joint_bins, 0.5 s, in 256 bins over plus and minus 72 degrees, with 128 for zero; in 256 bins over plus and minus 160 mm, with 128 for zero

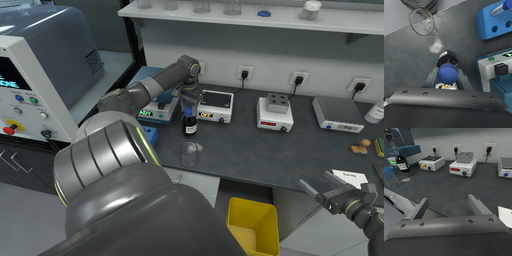R joints 47 -9 26 76 -54 82, 653 128 117, 24 91 -35, 97 -26 0, 100. L joints 12 63 73 62 -94 9, 439 621 176, 0 -1 -100, -36 93 -1, 45. Torso joints 906. Camera 100 73 738, 38 58 -72, 84 -54 0

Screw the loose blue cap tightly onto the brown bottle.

128 128 128 128 128 128 232 123 125 120 125 137 136 82 128
